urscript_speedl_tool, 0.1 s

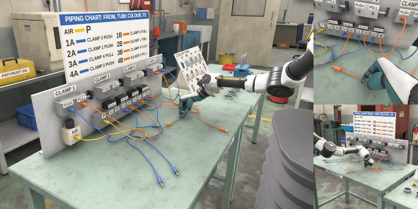R 129 515 1098, -30 88 -37, -77 0 64, 0, tips 17 43 124, 17 50 125, 6 45 63, -10 43 56, -22 42 51. Base. Camera 528, 0 38 92, 100 -1 0

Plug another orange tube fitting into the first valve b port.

speedl(in_tool([-0.023, -0.004, -0.012, -0.03, -0.01, 0.06]), a=5)
rq_move(255)
set_thumb([0.000, 0.000, 0.000])
set_index([0.000, 0.000, 0.000])
set_middle([0.000, 0.000, 0.000])
set_ring([0.000, 0.000, 0.000])
set_little([0.000, 0.000, 0.000])
set_base([0.000, 0.000, 0.00])
